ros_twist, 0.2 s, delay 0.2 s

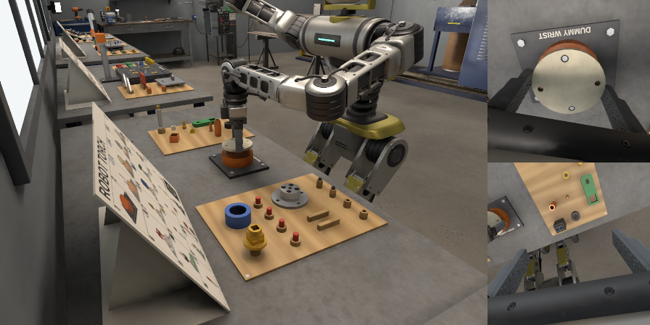R 368 -292 1141, 0 0 -100, -17 -99 0, 110. L 420 -2 854, 0 0 -100, 34 94 0, 91. Base. Camera 814 836 1236, -40 -81 -44, -89 45 -2

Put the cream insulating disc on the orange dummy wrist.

right_twist: {linear: {x: 0.000, y: 0.000, z: 0.000}, angular: {x: 0.00, y: 0.00, z: 0.00}}
right_gripper: {position: 0.110}
left_twist: {linear: {x: 0.000, y: 0.001, z: -0.024}, angular: {x: 0.00, y: 0.00, z: 0.00}}
left_gripper: {position: 0.081}
cmd_vel: {linear: {x: 0.000, y: 0.000}, angular: {z: 0.00}}
